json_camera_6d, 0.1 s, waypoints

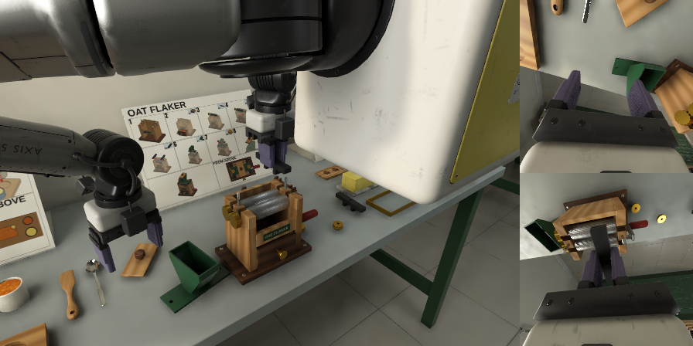R 26 -31 652, 1 89 46, 82 -27 50, 17. L -221 130 546, 1 89 45, 70 -33 64, 75. Base. Camera 1349, -1 -89 -45
{"right": {"position": [0.026, -0.031, 0.652], "rotation": [-0.567, -0.370, 0.736, 0.824, -0.265, 0.501], "gripper": 0.017}, "left": {"position": [-0.221, 0.130, 0.546], "rotation": [-0.719, -0.311, 0.622, 0.695, -0.330, 0.639], "gripper": 0.075}, "base": [0.000, 0.000, 0.000]}

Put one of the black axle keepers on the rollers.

{"right": {"position": [-0.005, -0.021, 0.630], "rotation": [-0.522, -0.385, 0.761, 0.853, -0.241, 0.463], "gripper": 0.007}, "left": {"position": [-0.220, 0.131, 0.546], "rotation": [-0.719, -0.310, 0.622, 0.695, -0.330, 0.639], "gripper": 0.075}, "base": [0.000, 0.000, 0.000]}
